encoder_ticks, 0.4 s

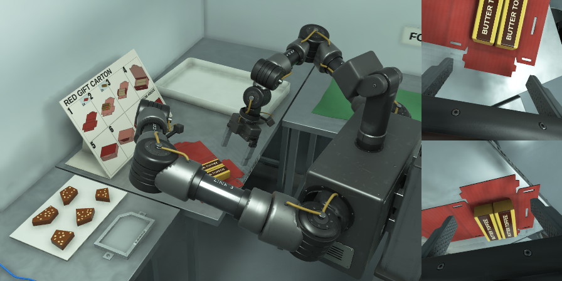R joints 107 30 -100 120 -61 2 117, 487 -94 68, 16 35 -92, -91 41 -1, 110. L joints 105 20 -105 79 -67 35 41, 573 100 71, -17 -37 -91, -91 41 0, 110. Torso joints 624. Base. Camera -154 959 1023, 46 -66 -59, -82 -57 -1
3271,2389,914,3415,1353,2076,3375,110,3248,2275,854,2944,1282,2451,2516,110,624,0,0,2048

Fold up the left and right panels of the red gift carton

3271,2422,919,3440,1356,2077,3369,110,3248,2274,855,2944,1282,2450,2517,110,624,0,0,2048
